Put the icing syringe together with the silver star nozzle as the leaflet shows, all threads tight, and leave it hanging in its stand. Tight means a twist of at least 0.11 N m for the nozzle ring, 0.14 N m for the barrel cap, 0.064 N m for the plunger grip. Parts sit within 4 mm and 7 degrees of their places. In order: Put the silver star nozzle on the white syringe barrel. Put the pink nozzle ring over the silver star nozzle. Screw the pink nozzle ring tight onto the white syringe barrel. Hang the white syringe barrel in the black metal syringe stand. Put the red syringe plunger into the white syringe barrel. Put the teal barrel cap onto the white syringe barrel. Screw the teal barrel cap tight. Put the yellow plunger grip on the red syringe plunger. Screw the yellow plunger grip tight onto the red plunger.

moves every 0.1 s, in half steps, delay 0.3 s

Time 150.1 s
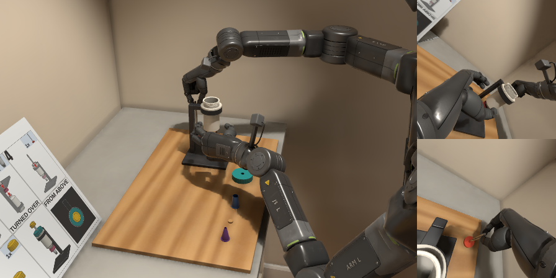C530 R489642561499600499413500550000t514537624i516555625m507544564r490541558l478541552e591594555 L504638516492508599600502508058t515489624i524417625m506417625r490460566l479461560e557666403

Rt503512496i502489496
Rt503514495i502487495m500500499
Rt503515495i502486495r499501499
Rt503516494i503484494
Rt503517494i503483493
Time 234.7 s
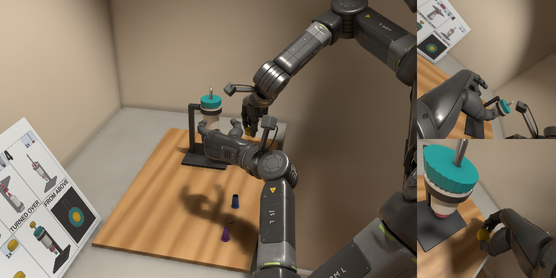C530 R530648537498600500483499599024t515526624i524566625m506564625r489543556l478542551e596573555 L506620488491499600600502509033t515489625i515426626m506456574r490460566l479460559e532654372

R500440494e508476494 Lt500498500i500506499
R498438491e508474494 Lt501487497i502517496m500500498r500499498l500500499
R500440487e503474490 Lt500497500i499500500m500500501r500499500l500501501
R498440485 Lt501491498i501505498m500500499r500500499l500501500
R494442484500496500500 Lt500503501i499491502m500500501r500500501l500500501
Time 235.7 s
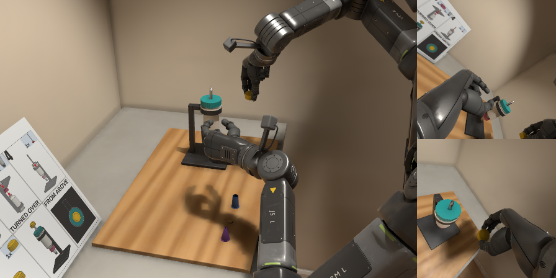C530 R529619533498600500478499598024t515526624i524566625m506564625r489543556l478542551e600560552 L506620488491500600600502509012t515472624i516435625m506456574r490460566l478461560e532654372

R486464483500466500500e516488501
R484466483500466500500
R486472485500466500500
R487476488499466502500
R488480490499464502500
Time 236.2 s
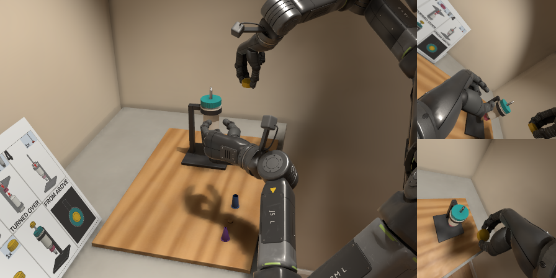C530 R525609529499600500452500588024t515526624i524566625m506564625r489543556l478542551e603557552 L506620488491500600600502509013t515473624i516434626m506456574r490459566l478461560e532654372

R490482491499464502500
R490486491500464500500
R490486491500464500500
R488488490500464500500e513504506
R490488491499466502500
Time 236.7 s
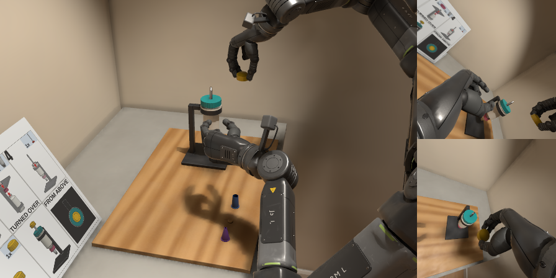C530 R522604526498600499427500568024t515526624i524566625m506564625r489543556l478542551e607559554 L506620488491500600600502509014t515473624i516434626m506456574r490459566l478461560e532654372

R495492494499480502500
hold
R501498498
L501498498
hold
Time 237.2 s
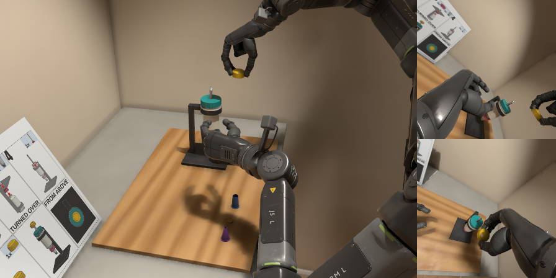C530 R519602525499600499412499548024t515526624i524566625m506564625r489543556l478542551e609560555 L506620488491500600600502509014t515473624i516434626m506456574r490459566l478461560e532654372

hold
R497494495502486501500
R494492494502470501500
R492490493500464500500
R489490495500464500500
R489490497500464500500
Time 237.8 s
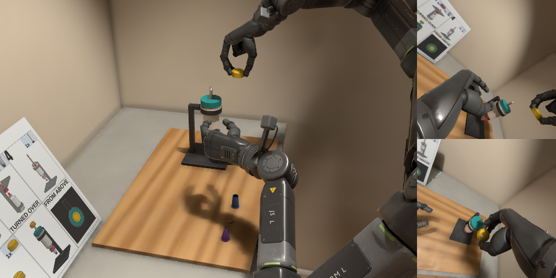C530 R518601524498600499408499539024t515526624i524566625m506564625r489543556l478542551e610562556 L506620488491500600600502509014t515473624i516434626m506456574r490459566l478461560e532654372

R489490497500464500500
R489490497500464500500
R489492497500464500500
R489494497499464502500e493510502 L501498504
R489492497499464502500e492506500 L501498511
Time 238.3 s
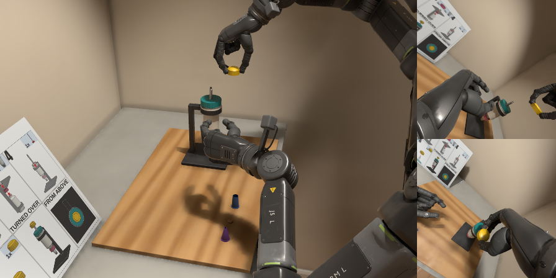C530 R515599523499600499400500507024t515526624i524566625m506564625r489543556l478542551e609565558 L506620488491500600600502509014t515473624i516434626m506456574r490459566l478461560e532654372

R488492498500466500500 L501498519
R487494500500464500500 L499498523
R487494502500464500500 L498496527
R487494502500464500500 L498496529
R489496501500464500500 L499496531
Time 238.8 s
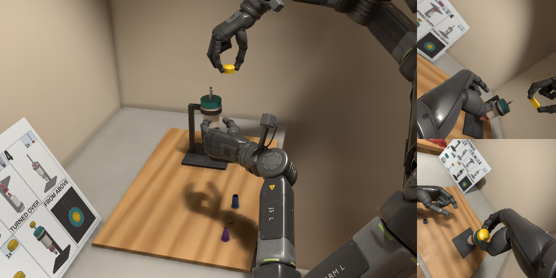C530 R512598523500600498403499475024t515526624i524566625m506564625r489543556l478542551e606568558 L506620492491500600600502509014t515473624i516434626m506456574r490459566l478461560e532655376

R489496503500464500500 L499498531
R488498505500464500500 L499498531e497494530
R489498503500464500500 L499496531e495492530
R488498505500464500500 L499496531e496492532
R486498506500466500500 L499498531
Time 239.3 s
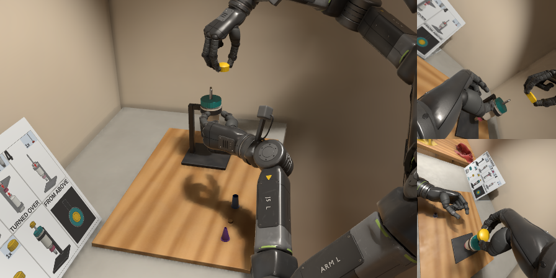C530 R508598525501600498416499445024t515526624i524566625m506564625r489543556l478542551e599571556 L505620501491500600600502509014t515473624i516434626m506456574r490459566l478461560e532655385

R485500508500466500500 L498496529
R484506510502464501500 L500496529
R484512510502464501500 L498498529
R484516510500466500500 L497498530
R486522510500466500500e454508472 L499496531
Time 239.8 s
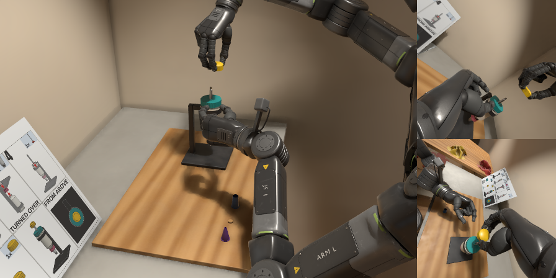C530 R504599527501600498438499422024t515526624i524566625m506564625r489543556l478542551e589574552 L504620509491500600600502509014t515473624i516434626m506456574r490459566l478461560e532654393

R489524507500466500500e455504470 L500496529
R494524505502468501500 L501496525
R497524503502474501500 L500496521
R500520500502482501500 L500496515
R502512499500488500500 L500498508e495492509
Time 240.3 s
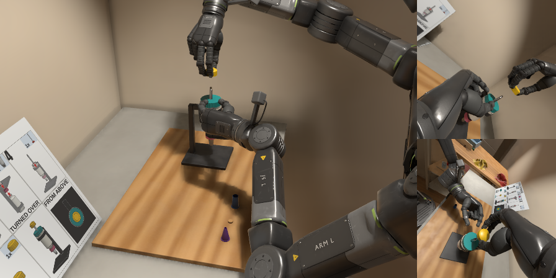C530 R501605530501600498465499406024t515526624i524566625m506564625r489543556l478542551e579576545 L504620518491500600600502509014t515473624i516434626m506456574r490459566l478461560e533652401

L501498502
hold
hold
R503500497502500501500 L501498502
L500498506
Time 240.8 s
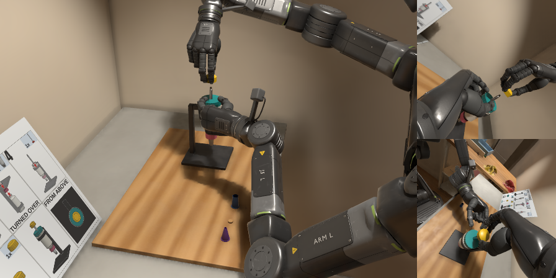C530 R501608531501600498474499403024t515526624i524566625m506564625r489543556l478542551e576578543 L503620520491500600600502509014t515473624i516434626m506456574r490459566l478461560e532651403

R503502497 L501498511
R503502497502500501500 L500498513
R503504497 L500498515
R503504497502500501500 L499498516
R504504495502500501500 L497500516
R502504494504500501500 L497500516
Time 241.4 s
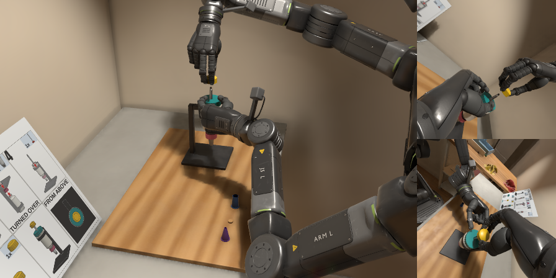C530 R501609530501600500474500403024t515526624i524566625m506564625r489543556l478542551e577578544 L503620523491500600600502509014t515473624i516434626m506456574r490459566l478461560e533651406

R501502496 L500498515
R503502497 L500498513
R503500497 L500498508e491488508
R501500496 Le485486502
L500498500
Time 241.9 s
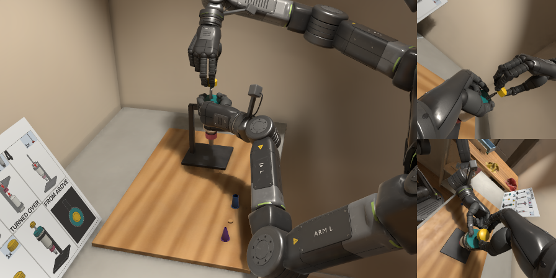C530 R502611530501600502474502403024t515526624i524566625m506564625r489543556l478542551e578579545 L503620528492499600600502508014t515473624i516434626m506456574r490459566l478461560e534650410

L501498498
hold
hold
Rt501524492i498486496m500491497 Lt500495500i500505500
Rt502527490i498485495m500490496 L499498498
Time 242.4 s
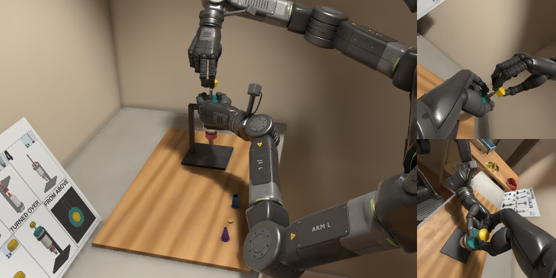C530 R502611530501600502474502403024t515526624i524566625m506564625r489543556l478542551e578579545 L503620529491500600600502509014t515473624i516434626m506456574r490459566l478461560e532648410

Rt502529490i498483495m500488496 Lt500495500i500506500
Rt503528490m500487495 Lt499496500i500506500
Rt504528490 Lt499496500i500506500
Lt500496500i501506500
Lt500496500i501506500
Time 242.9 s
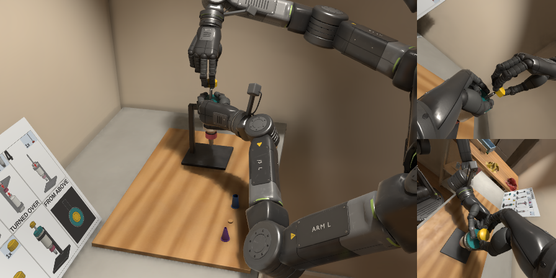C530 R502611530501600502474502403022t513527624i524565625m506564625r489543556l478542551e578579545 L502621529491500600600502509005t515468624i516440626m506456574r490459566l478461560e532648410

R501498496 Lt500496500i501506499
Lt501495498i501507497
Lt502485494i503517493m500500498r500500497l501500498
Lt503475489i505525487m500500497
Lt503472488i505527486m500500497r500500497l501500497
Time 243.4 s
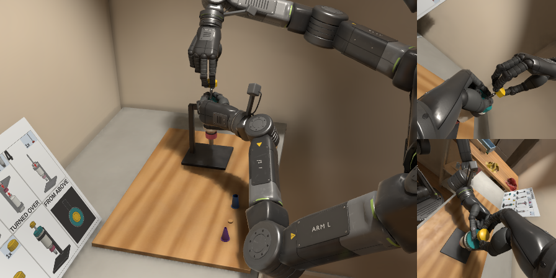C530 R502611530501600502474502403022t513527624i524565625m506564625r489543556l478542551e578579545 L502621529491500600600502509000t515465625i516446626m506456574r490459566l478461560e532648410

Rt506529489 Lm500500497r500500497l501500497
R501498498 Lm500500497r500500497
Lm500500497r500500497l500500498
Lm500500497r500500497l500500498
R499498496
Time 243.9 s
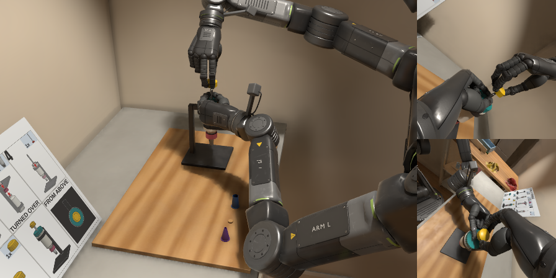C530 R502611530501600502474502403022t515527624i524565626m506564625r489543556l478542551e578579545 L502621529491500600600502509000t515463624i517447625m506456570r490460562l479461556e532648410

Lm500500497r500499497l500499498
R501498496502500501500
Lm500500497l500499498
hold
Lm500499498r499499499l500499499
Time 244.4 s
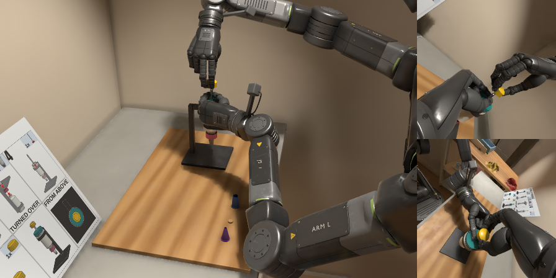C530 R501612530501600502474502403022t515527624i525565626m506564625r489543556l478542551e578579545 L502621529491500600600502509000t515463624i517447625m506456565r490459558l479460553e532648410

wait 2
R501498498 Lt504473488r500499499
R501500498498500499500
R501500498 L499498498
R501500498499500498500t504528490i497482494
R501500498499500498500
hold
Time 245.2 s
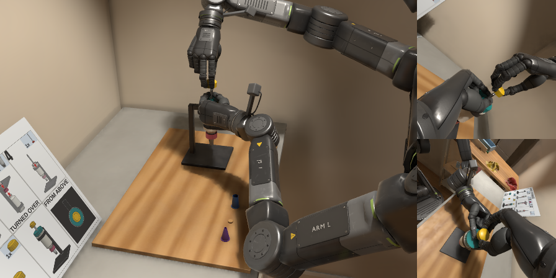C530 R501612530501600501474502403022t515527624i525565626m506564625r489543556l478542551e577580545 L502621529491500600600502509000t515463624i517447625m506455563r490457556l478459551e532648410

L501498496
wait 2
R501500498
hold
R503502497
hold
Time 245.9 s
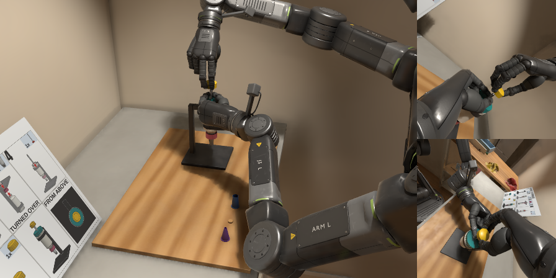C530 R501612530502600501474501403022t515527624i525565626m506564625r489543556l478542551e577580544 L502621529491500600600502509000t515463624i517447625m506455563r490457556l478459551e532648410

R502502499
R501500498
R501502496
hold
hold
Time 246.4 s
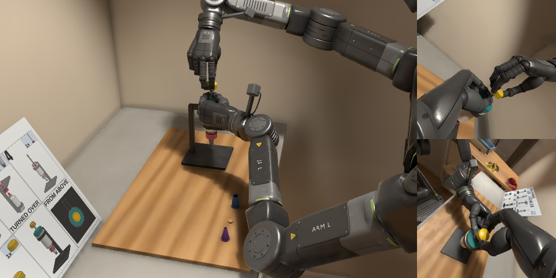C530 R501613531502600501474501403022t515527624i525565626m506564625r489543556l478542551e577580545 L502621529491500600600502509000t515463624i517447625m506455563r490457556l478459551e532648410

R502500499
R502502499
hold
R501504498
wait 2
R502504499500508500500
R501504498500516500500
R502504499501528498500
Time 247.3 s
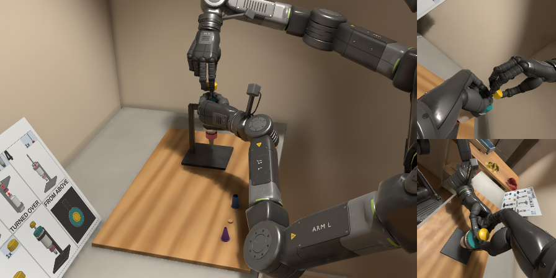C530 R501614530502600500474501403022t515527624i525565626m506564625r489543556l478542551e577581545 L502621529491500600600502509000t515463624i517447625m506455563r490457556l478459551e532648410

R501504498501536498500e532498524
R502504499500538500500
R502504499500538500500
R501504498500540500500
R501504498500540500500
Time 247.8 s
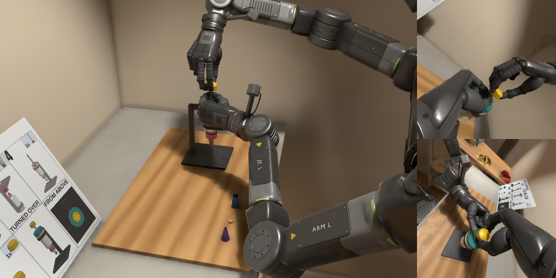C530 R501614530502600500454501411022t515527624i525565626m506564625r489543556l478542551e584580550 L502621529491500600600502509000t515463624i517447625m506455563r490457556l478459551e532648410

R501502498500540500500
R502502499500540500500t505528490m499489496e529488515
R501502498500540500500
R501502496502540501500
R501502496500540500500
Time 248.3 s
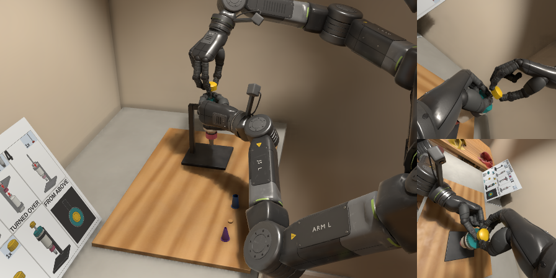C530 R501614531502600499427500432022t515527624i525565626m506563625r489543556l478542551e592579555 L502621529491500600600502509000t515463624i517447625m506455563r490457556l478459551e532648410

R501502496500540500500
R501502496501540498500i496482493
R501502496501540498500
R501502496500540500500e511478499
R503502497500538500500
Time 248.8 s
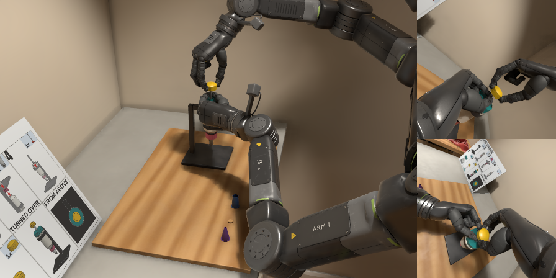C530 R501614531501600498408500461022t516527624i525565626m506563625r489543556l478542551e598576557 L502621529491500600600502509000t515463624i517447625m506455563r490457556l478459551e532648410

R503502497502540501500t502529490
R501502496502540501500
R501502496500540500500
R501502496500540500500
R501500496500540500500
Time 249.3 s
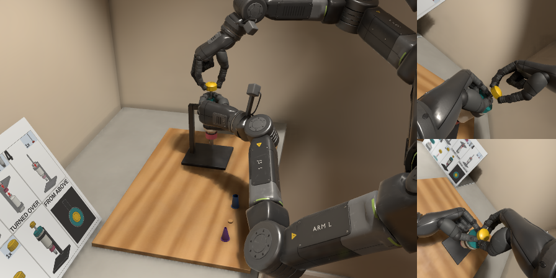C530 R501614531501600498400500496022t516527624i523565625m505562625r489543556l478542551e600571556 L502621529491500600600502509000t515463624i517447625m506455563r490457556l478459551e532648410

R501500496501540498500e490476486
R501500496501538498500
R501500496500540500500
R501502496500540500500
R501502496500540500500
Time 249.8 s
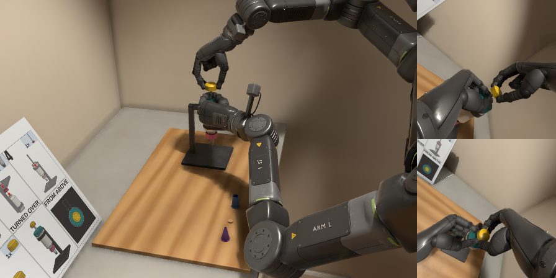C530 R501614531500600498405501530022t515527624i523565625m505563625r489543556l478542551e598566554 L502621529491500600600502509000t515463624i517447625m506455563r490457556l478459551e532648410

R501500496502540499500
R503500497502540499500
R501502496500540500500
R501502496500540500500e475484478
R501502496500540500500t502529489i498483494m501490496
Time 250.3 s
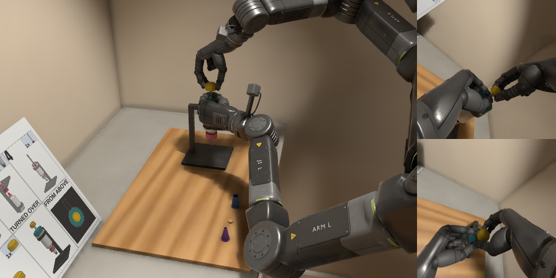C530 R501614531500600498421501561022t515527624i523565625m505563625r489543556l478542551e593562550 L502621529491500600600502509000t515463624i517447625m506455563r490457556l478459551e532648410

R501500496500538500500
R501500496500540500500
R503500497501540498500
R503500497501540498500
R503500497500540500500
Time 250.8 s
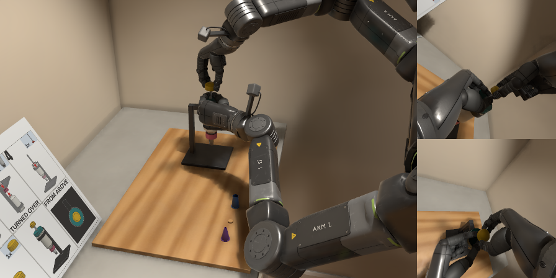C530 R501614531498600498446501584022t514527624i523564625m507563625r489543556l478542551e587559544 L502621529491500600600502509000t515463624i517447625m506455563r490457556l478459551e532648410

R501500496500538500500e473494473
R501500496501540498500
R501500496501540498500
R501500496500540500500t505529490
R503500497500538500500
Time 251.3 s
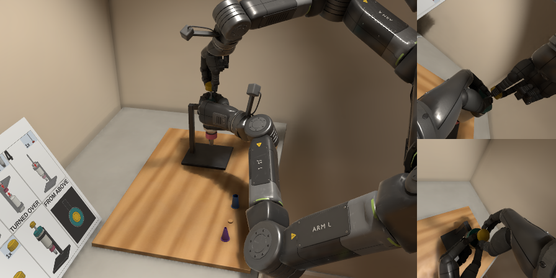C530 R502614532498600498479501598022t513527624i523564625m507564625r489543556l478542551e580558538 L502621529491500600600502509000t515463624i517447625m506455563r490457556l478459551e532648410

R503502497500540500500
R503502497500540500500
R501500496500538500500
R501502496501530498500e477504474
R501502496501524498500e484498476
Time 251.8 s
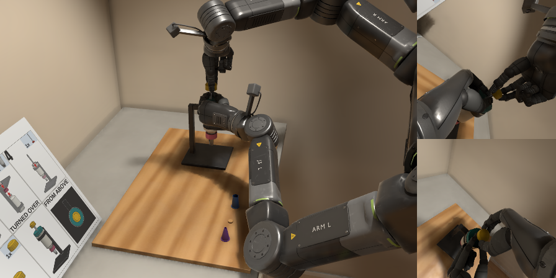C530 R502614531498600499514501599022t514527624i523564625m507563625r489543556l478542551e573560532 L502621529491500600600502509000t515463624i517447625m506455563r490457556l478459551e532648410

hold
hold
L501498498
R501502498500500500500
Rt503522493i498487496m499492497
